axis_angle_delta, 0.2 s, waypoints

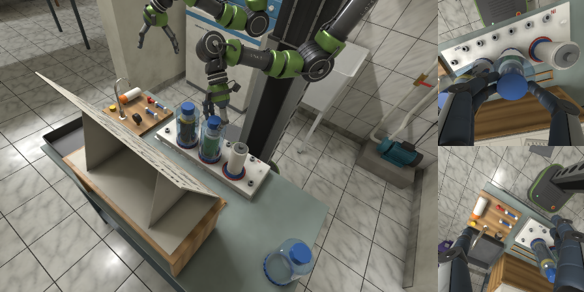R 319 -420 304, 0 0 -100, -61 79 0, 126, tips 0 -75 145, 12 74 146, -12 74 146. L 437 -24 234, 0 0 -100, 36 93 0, 44, tips 0 35 145, 12 -27 147, -12 -27 147. Base. Camera 907 275 750, -57 -32 -76, -60 79 12

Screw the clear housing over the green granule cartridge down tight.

right position: 0.0 0.0 0.0; rotation: -0.77 0.64 0.02 0.1; thumb: 0.0 0.0 0.0; index: 0.0 0.0 0.0; middle: 0.0 0.0 0.0
left position: 0.0 0.0 0.0; gripper: 2.8; thumb: 0.0 -0.9 -0.1; index: 0.0 0.5 -0.1; middle: 0.0 0.6 -0.1
base: 0.0 0.0 0.0
